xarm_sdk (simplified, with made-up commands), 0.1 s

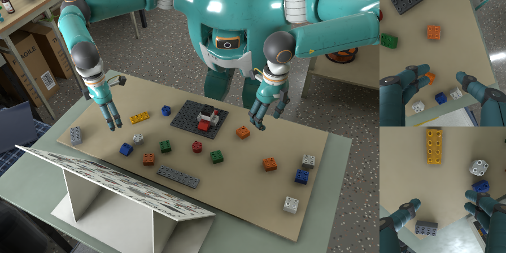R 549 -244 87, 0 0 -100, 60 80 0, 74, tips 0 -46 145, 12 45 147, -12 45 147. L 441 229 127, 0 0 -100, -82 57 0, 44, tips 0 31 146, 12 -30 147, -12 -30 147. Base. Camera 1056 305 784, -59 -31 -75, -38 92 -8
right.set_servo_cartesian([549.0, -243.7, 86.7, -179.9, 0.0, 143.3])
right.set_gripper_position(500)
right.move_thumb(0.0, -46.3, 145.4)
right.move_index(11.5, 44.9, 146.6)
right.move_middle(-11.5, 44.9, 146.8)
left.set_servo_cartesian([441.3, 229.2, 127.2, -179.9, -0.2, -124.7])
left.set_gripper_position(295)
left.move_thumb(0.0, 31.1, 146.2)
left.move_index(11.5, -29.7, 147.0)
left.move_middle(-11.5, -29.8, 146.9)
base.move(0.0, 0.0, 0.0)

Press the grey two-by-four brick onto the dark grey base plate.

right.set_servo_cartesian([570.5, -282.3, 84.7, -179.9, 0.0, 137.6])
right.set_gripper_position(525)
right.move_thumb(0.0, -48.4, 145.4)
right.move_index(11.5, 47.2, 146.5)
right.move_middle(-11.5, 47.2, 146.7)
left.set_servo_cartesian([441.1, 229.4, 126.9, -180.0, -0.2, -124.7])
left.set_gripper_position(296)
left.move_thumb(0.0, 31.2, 146.1)
left.move_index(11.5, -29.8, 146.9)
left.move_middle(-11.5, -29.9, 146.9)
base.move(-0.2, -0.1, 0.0)
